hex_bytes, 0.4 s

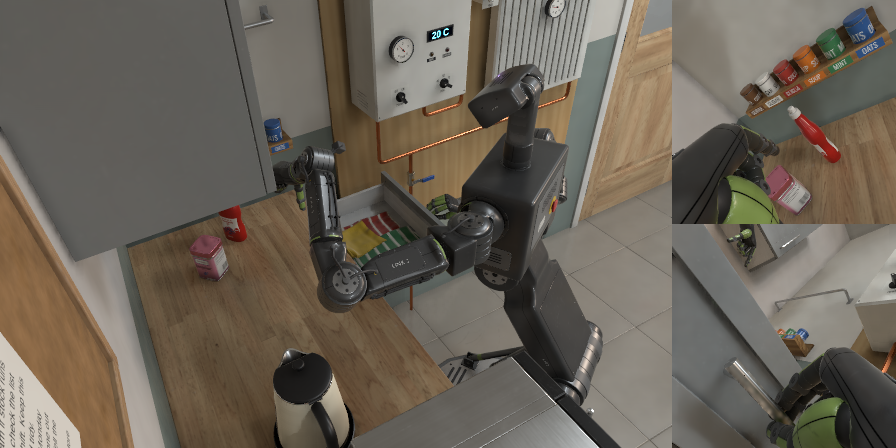R 234 1207 1510, -93 37 -3, -36 -92 -18, 2, tips 15 38 124, 21 53 125, 5 57 126, -13 56 122, -28 52 110. L -204 782 1117, -20 96 18, 72 27 -65, 72, tips 15 13 123, 15 -106 124, 6 -44 74, -10 -40 66, -22 -39 59. Base. Camera 2002, -6 62 78, 100 9 0

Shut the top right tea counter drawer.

83F84B88E800800800FFF80080080080080080080080080080080080080080080080E8067FA800800800404800800800800800800800800800800800800800800800800800800
